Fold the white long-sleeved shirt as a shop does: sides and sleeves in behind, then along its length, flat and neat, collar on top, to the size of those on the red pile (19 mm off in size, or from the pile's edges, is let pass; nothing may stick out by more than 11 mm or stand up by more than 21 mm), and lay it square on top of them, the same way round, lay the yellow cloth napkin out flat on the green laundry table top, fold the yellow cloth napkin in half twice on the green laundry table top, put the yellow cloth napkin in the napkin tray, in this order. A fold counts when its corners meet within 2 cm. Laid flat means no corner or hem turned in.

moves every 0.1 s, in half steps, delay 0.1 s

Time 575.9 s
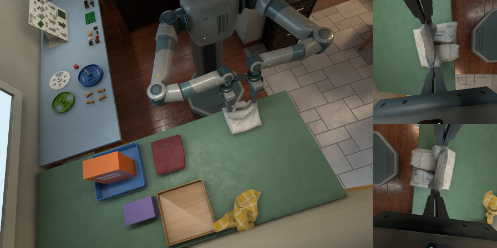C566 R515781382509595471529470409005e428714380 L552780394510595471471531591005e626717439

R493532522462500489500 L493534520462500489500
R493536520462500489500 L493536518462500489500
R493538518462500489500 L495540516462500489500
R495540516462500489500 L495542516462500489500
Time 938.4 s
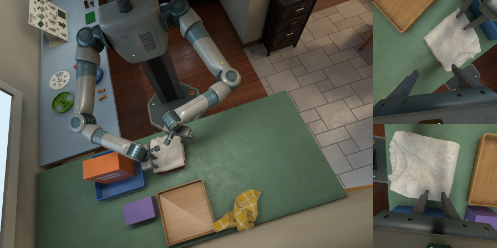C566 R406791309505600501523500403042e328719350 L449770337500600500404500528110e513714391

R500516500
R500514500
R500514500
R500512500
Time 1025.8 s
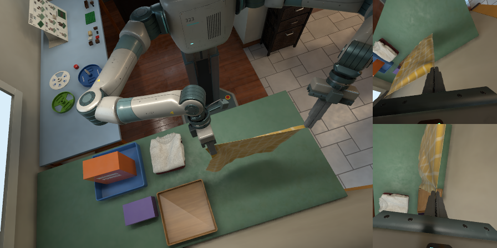C566 R493692296517593467523464410002e397642328 L579693318473586457594514469002e643650417

R516518443482502495500 L520514441494498498500
R514522442482502495500 L522514441
R514520444482500495500 L522514445494498498500
R516520445482500495500 L522516447
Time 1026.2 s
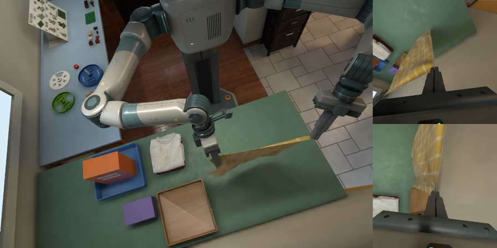C566 R496696286519589458521455413002e400646328 L583696307474585455595512470002e641652412

R516522447482500495500 L520518447494498498500
R518528447486500495500 L520522447e483510467
R518530447490500498500 L520526449494498500500
R518534447492500498500 L520532451
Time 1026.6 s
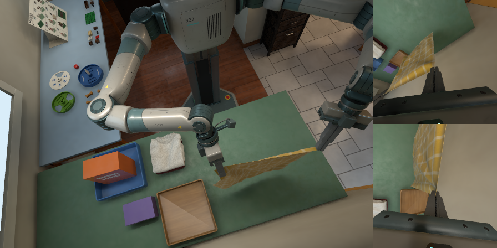C566 R500700276521585451520447418002e402650327 L587700297475584452595511470002e639654408

R520538451 L518536453494498502500
R518540455494500498500 L518538453
R516540459494500498500 L514538454494498502500e483512473
R509532466494500498500 L509532464e485498475
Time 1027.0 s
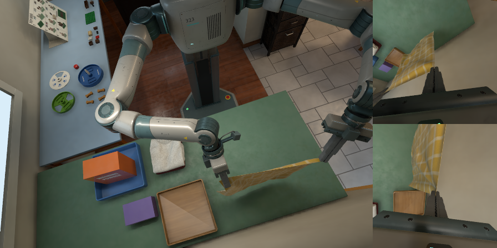C566 R504707267521583448520445419002e406655326 L591706288474583450595512470002e636658404

R507522478 L505522476496498500500
R502510490 L502510490e492492488
L500502498
hold
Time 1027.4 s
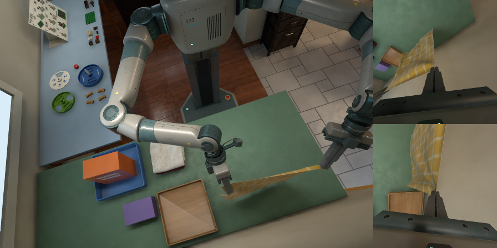C566 R505711263522582447520443420002e409658325 L592711284474582448595512471002e635657401

R496498502
hold
hold
hold
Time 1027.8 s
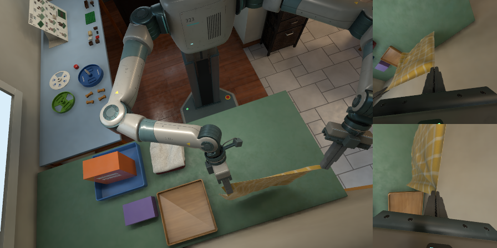C566 R505711263522582447520443420002e409658325 L592711284474582448595512471002e635656401

hold
hold
hold
R498498502
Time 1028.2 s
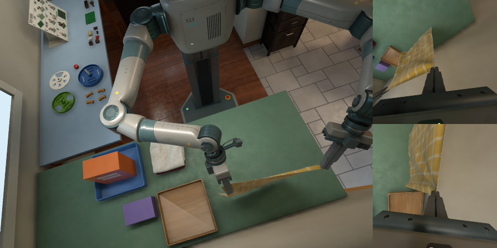C566 R505711263522582447520443420002e409658325 L592711284474582448595512471002e635656401

hold
hold
hold
hold
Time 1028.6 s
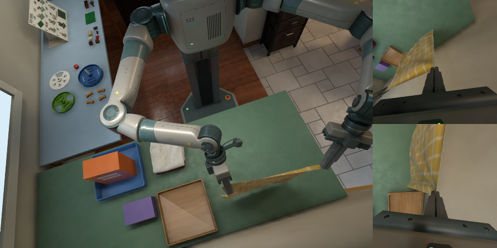C566 R505711263522582447520443420002e409658325 L592711284474582448595512471002e635656401

hold
hold
hold
hold
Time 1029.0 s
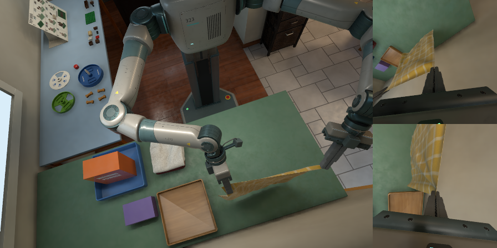C566 R505711263522582447520443420002e409658325 L592711284474582448595512471002e635656401

R496500506498500500500 L498502506
R494504510496500500500 L498508510500500498500
R491510518494500498500 L493516518498500496500
R489516524492500498500 L491522526498498496500
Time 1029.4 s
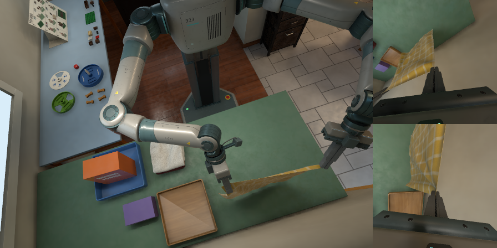C566 R505712264522581446519442421002e408658325 L592712285475582448595511471002e635657401

R489520530492500498500 L489526534498498496500
R491524534492500498500 L491528536498498494500
R489524534492500498500 L491530536498498496500
R489524536e488516504 L489530536
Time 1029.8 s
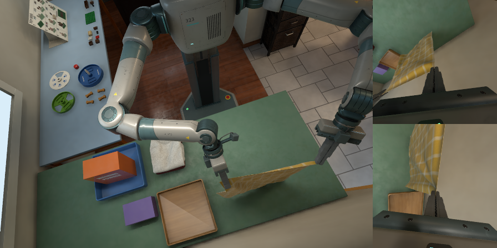C566 R504716269523578442519438424002e405662326 L590716290477582447596508472002e637658405

R489526538 L489530536
R490528540498500500500 L491530538
R488528540 L488528540498500500500
R486528542 L490526542
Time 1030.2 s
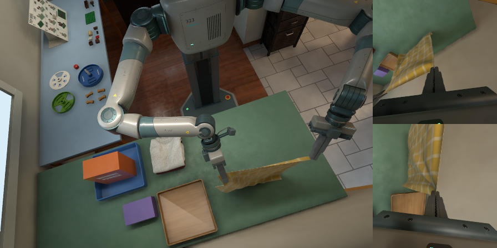C566 R502721275523577440518436425002e402664327 L589722296478582446596508472002e639661409

R486524542 L488522542
R486524540498500500500 L486520540
R489520532 L489518532
R491514522 L491512522
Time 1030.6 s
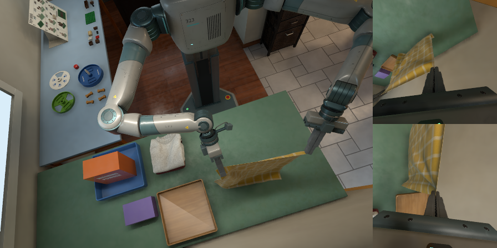C566 R500726282523576440518436426002e400668328 L587727303478581446596508472002e641663414

R494506512 L496506512
hold
hold
hold
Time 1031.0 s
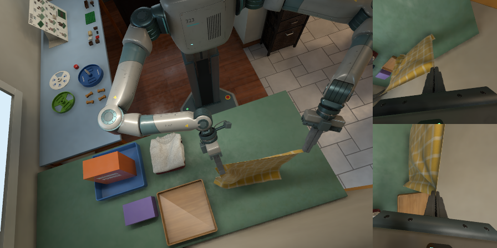C566 R500727283523576439518435426002e399670328 L587728304478581446596508472002e642664416

hold
hold
hold
hold
